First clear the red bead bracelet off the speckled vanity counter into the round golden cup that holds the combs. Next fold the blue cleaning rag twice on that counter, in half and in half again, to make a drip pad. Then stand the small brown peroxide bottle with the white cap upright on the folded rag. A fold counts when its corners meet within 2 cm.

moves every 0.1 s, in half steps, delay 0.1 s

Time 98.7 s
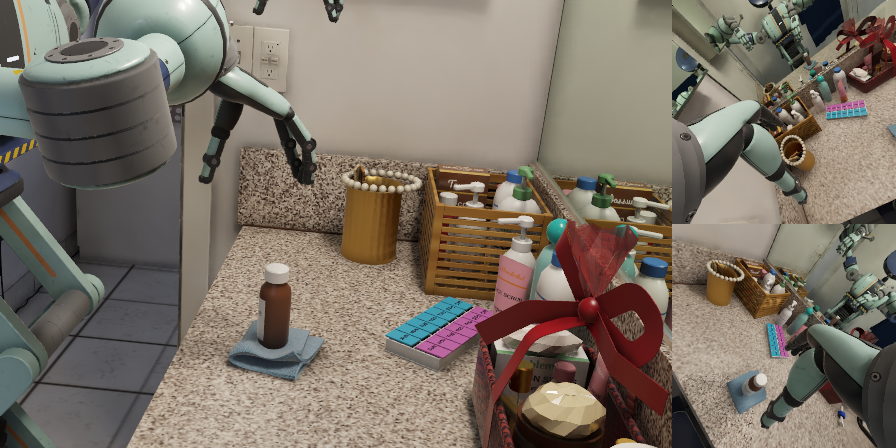C519 R482562481501600500593499538096t515488623i521606624m504606625r487607622e458526390 L488519568501600500400501506096t515512623i521394624m504394625r487393622e399490622

done
